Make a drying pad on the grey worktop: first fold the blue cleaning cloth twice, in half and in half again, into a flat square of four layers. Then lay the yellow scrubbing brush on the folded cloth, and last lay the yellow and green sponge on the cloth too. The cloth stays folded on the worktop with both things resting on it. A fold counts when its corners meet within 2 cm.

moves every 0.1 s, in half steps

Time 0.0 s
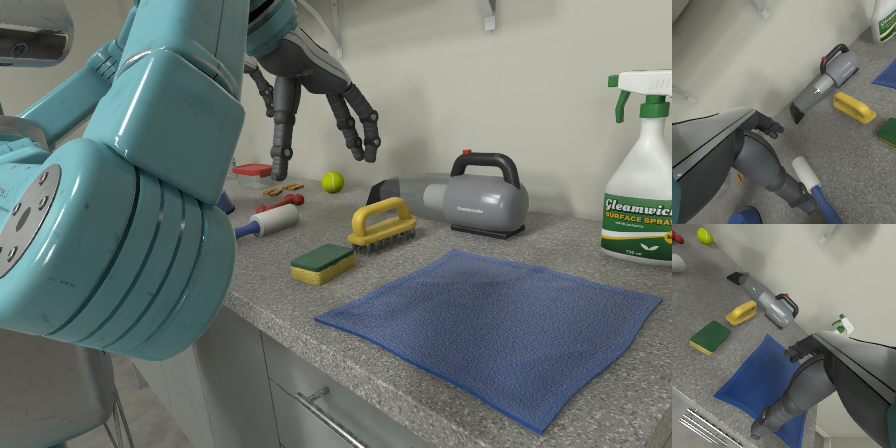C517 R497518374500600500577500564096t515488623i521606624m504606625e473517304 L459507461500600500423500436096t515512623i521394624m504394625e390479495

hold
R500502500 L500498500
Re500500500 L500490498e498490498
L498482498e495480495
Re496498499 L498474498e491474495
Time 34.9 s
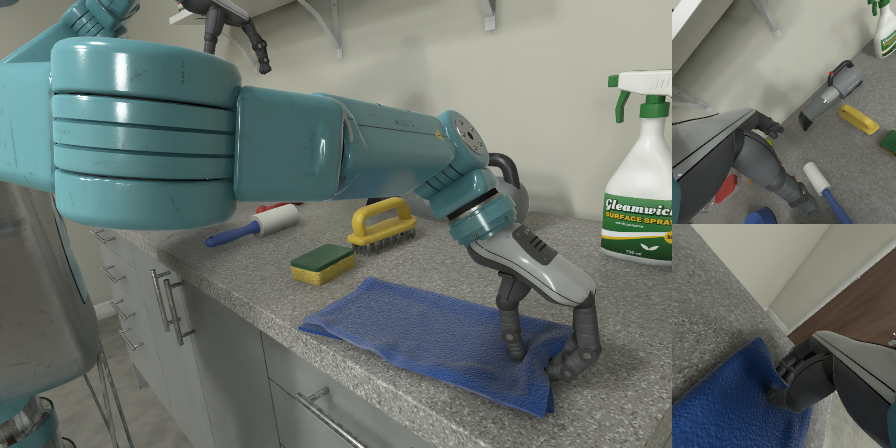C517 R547568347496600504576506435020t514526624i521561626m504561625e478504312 L459487461500600500423500436096t515512623i521394624m504394625e386458491

Ri500495500m500495500
Rt501506500i500494500m500494500
Rt501501500i500494500m500494500
Ri500494500m500494500
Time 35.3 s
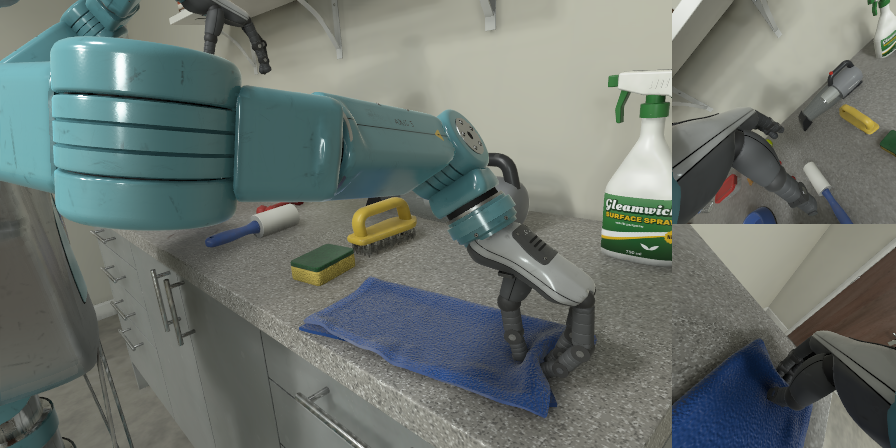C517 R547568347496600504576506435012t515527625i521555626m504554626e478504312 L459487461500600500423500436096t515512623i521394624m504394625e386458491

Ri500493499m500494499
Ri500493499m500494500
Rt500504499i500497499m500499499
Rt501509499i499496499m500498499
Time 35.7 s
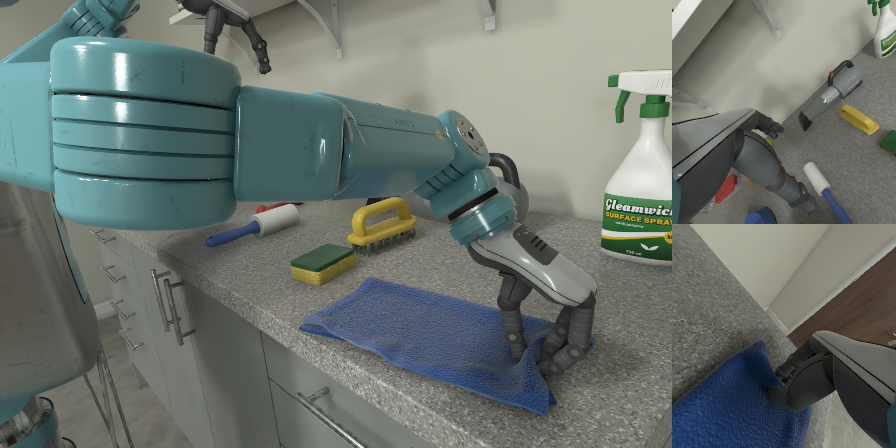C517 R547568347496600504576505435008t515527625i521548625m504550625e478504312 L459487461500600500423500436096t515512623i521394624m504394625e386458491

Rt501512498i499496498m500498498
Rm500497499
hold
hold
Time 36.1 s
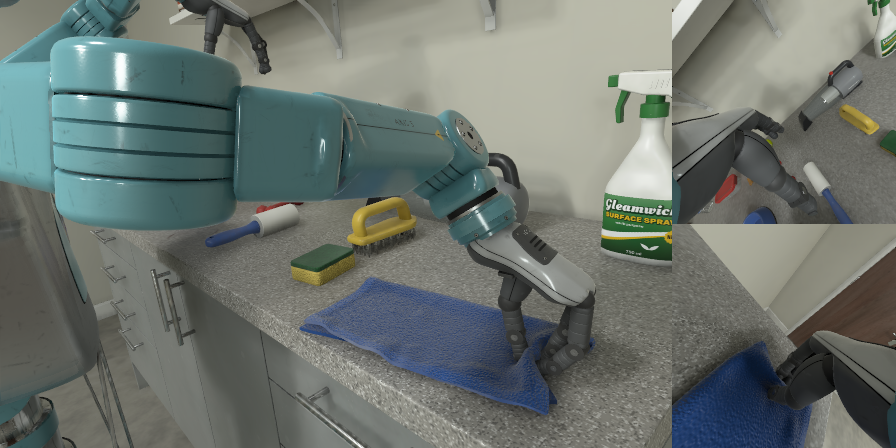C517 R547568347496600504576506435006t515529625i521549625m504550625e478504312 L459487461500600500423500436096t515512623i521394624m504394625e386458491

R493476505t501511497i500494498m500497498
R484448513t501513496i499493497m500496498
R477430520i499492497
R470424525t501513497
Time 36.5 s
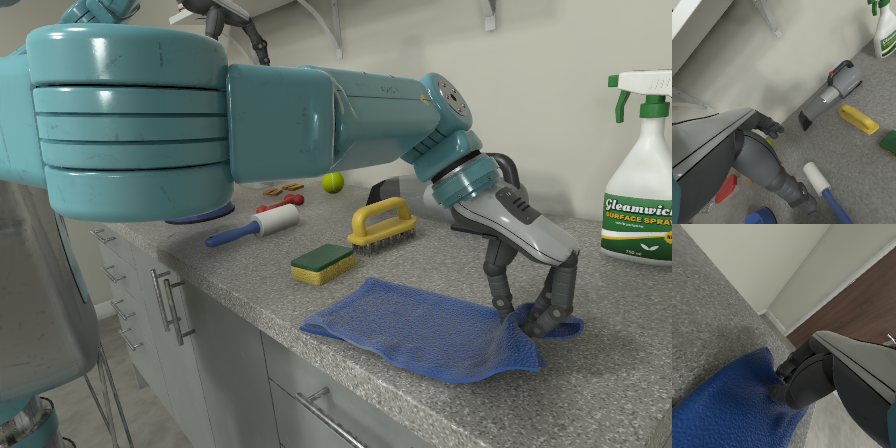C517 R543558350496600504576505435004t515530624i521549625m503549625e477502310 L459487461500600500423500436096t515512623i521394624m504394625e386458491

R463426533500500502500
R456432540503500504500
R446444550505500505500m501496499
R437454556505502507500i499492497
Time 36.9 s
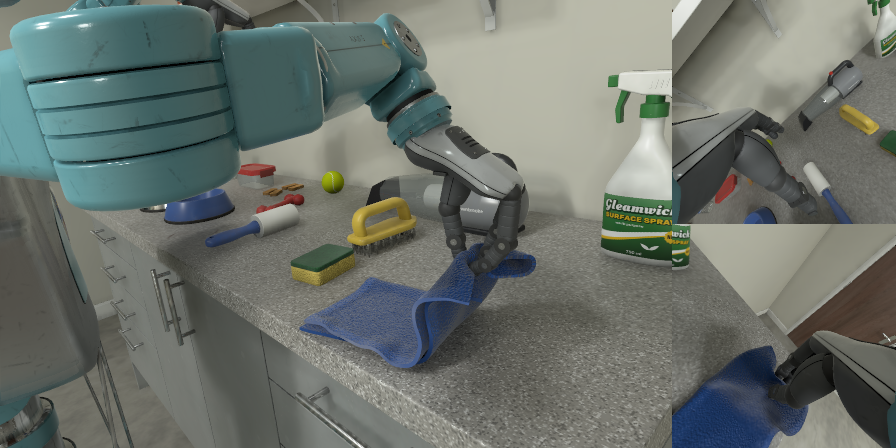C517 R533544360494600506576508435004t515530625i521549625m504549626e477500310 L459487461500600500423500436096t515512623i521394624m504394625e386458491

R431472561505500507500t501513496e514492520
R428490565503500508500i499491497m500496498
R428512565503500508500
R431528561t502514496i500492497m500496498
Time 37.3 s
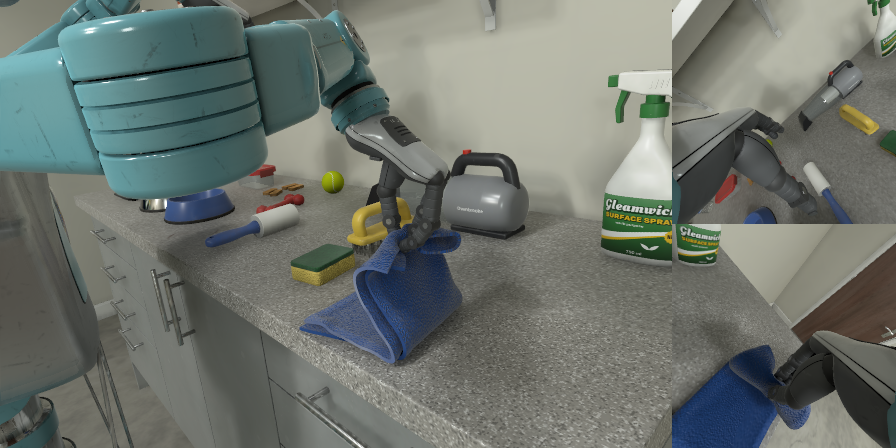C517 R518543373490599509575513435004t514529625i520547625m504548625e480499315 L459487461500600500423500436096t515512623i521394624m504394625e386458491

R445532548m501496498
R461530533
R479518518t501516496
hold
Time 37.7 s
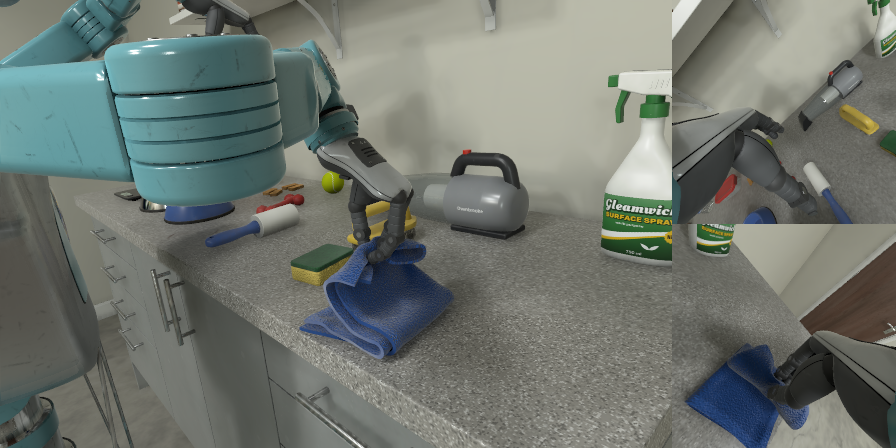C517 R510548379490599509575513435004t515529625i521547625m504548625e483502320 L459487461500600500423500436096t515512623i521394624m504394625e386458491

R500502502502500502500
hold
R500500500
hold
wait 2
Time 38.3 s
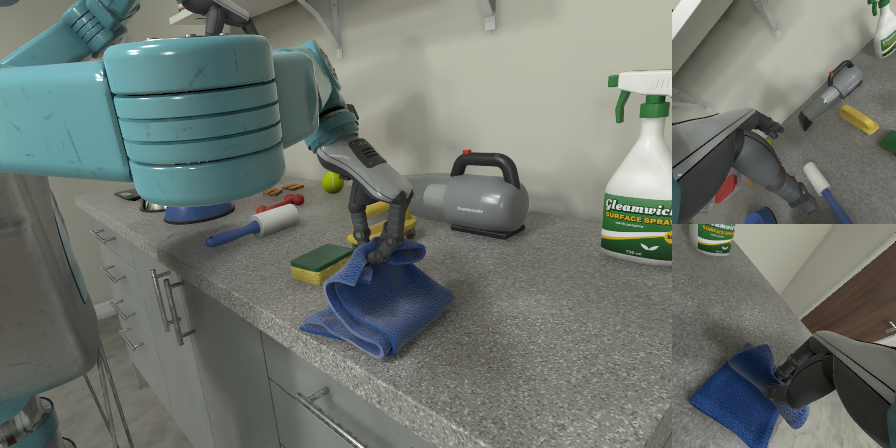C517 R510548379489599510575515435003t515529625i521548625m504548625e483502319 L459487461500600500423500436096t515512623i521394624m504394625e386458491

R498518502
R495536505
R493546505
R493546505
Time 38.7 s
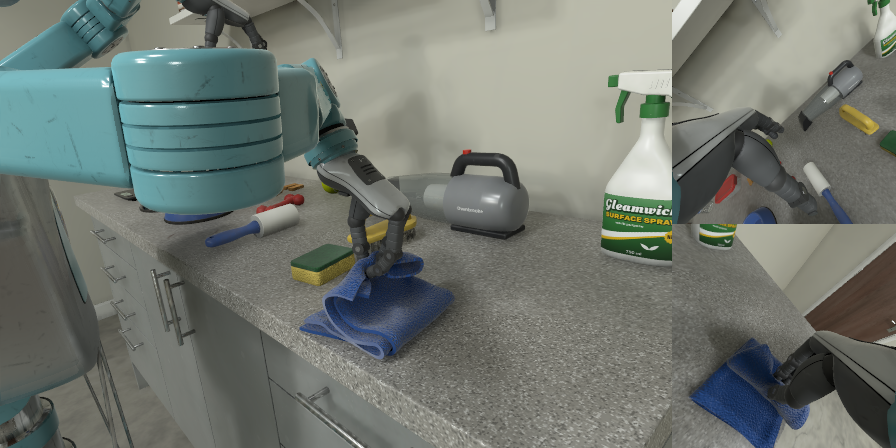C517 R509554380489599510575515435003t515529625i521548625m504548625e483504320 L459487461500600500423500436096t515512623i521394624m504394625e386458491

R495538505
R495530505
R496518503
hold
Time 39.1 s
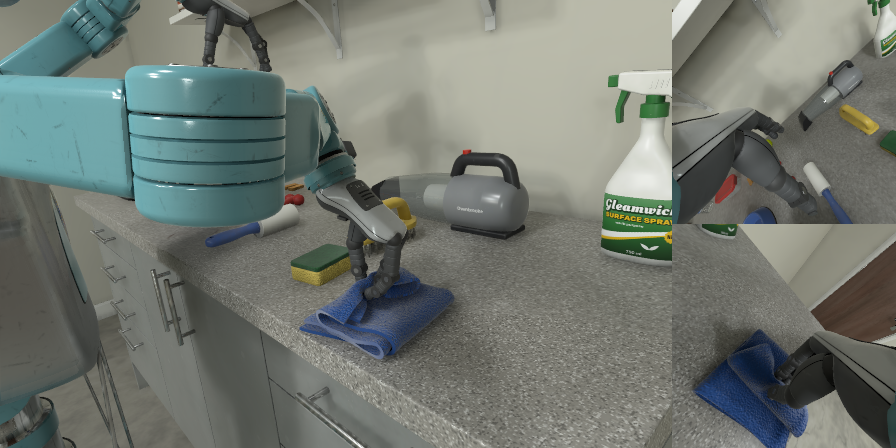C517 R508561381489599509575515435003t515529625i521548625m504548625e483506321 L459487461500600500423500436096t515512623i521394624m504394625e386458491

hold
hold
R498500502t501513497i499496498m500499499
R495498505t500503499i500512503m499511501
R491498508t500491499i500523502m499525502
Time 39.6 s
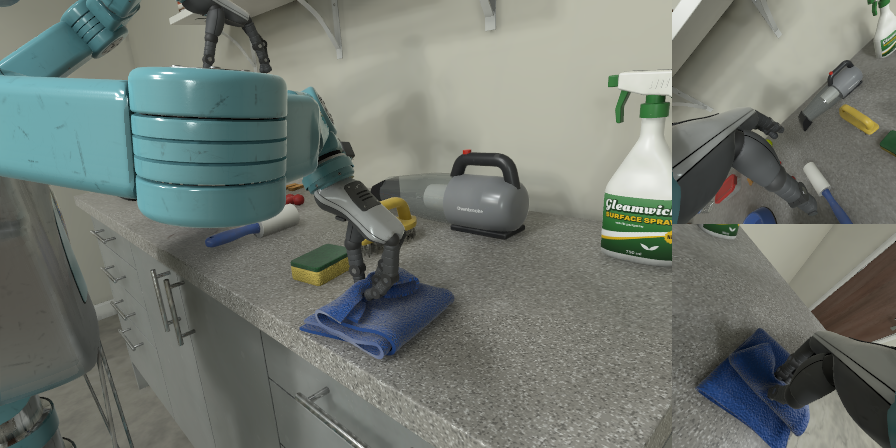C517 R508561381489599510575515435009t515530625i521552626m504555626e483506321 L459487461500600500423500436096t515512623i521394624m504394625e386458491

R491500508t500487499i500528500m500525500e503496508
R491500508t500486500i500521498e503496508
R491498508t500493500i500511498m501508498e503498508
R491500508
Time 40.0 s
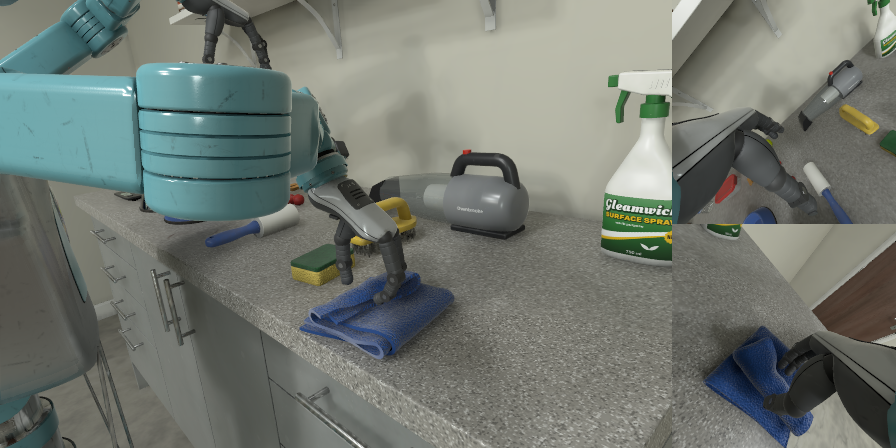C517 R506561383489599510575514435045t515516624i521577625m504576625e484506322 L459487461500600500423500436096t515512623i521394624m504394625e386458491

R491500508m500502500
R491500508
R491498508
R491490508
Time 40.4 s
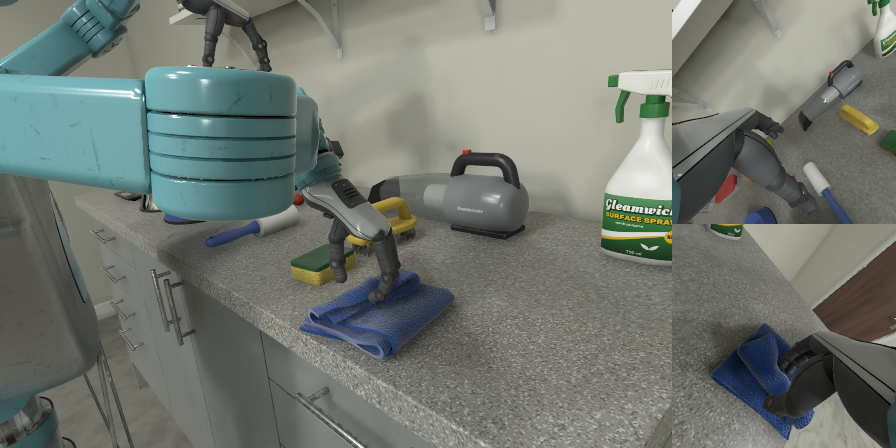C517 R504560385489599510575515435047t515516624i521577625m504578625e484506324 L459487461500600500423500436096t515512623i521394624m504394625e386458491

R492478510
R493458507
R495442507e507472505
R498432513e509462517
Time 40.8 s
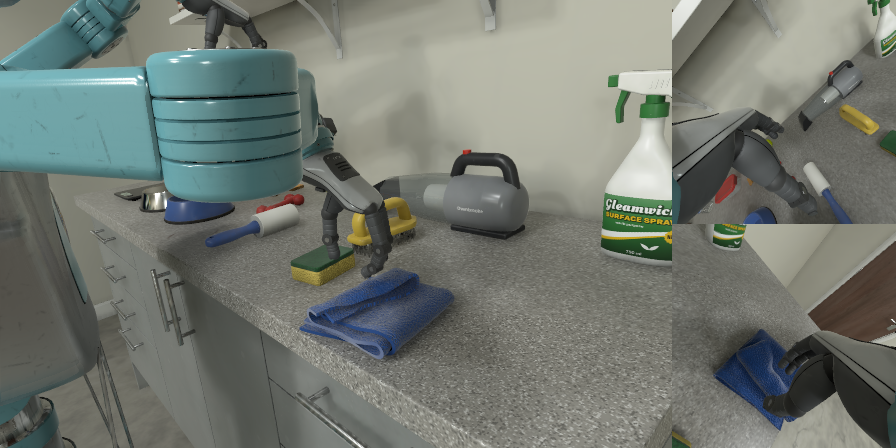C517 R502551386489599510575515435047t515516624i521577625m504578625e485503325 L459487461500600500423500436096t515512623i521394624m504394625e386458491

R504434524e513456526
R512454557498504498500e523458563
R519478586493506495500e529462597
R524492605493508495500e524458614
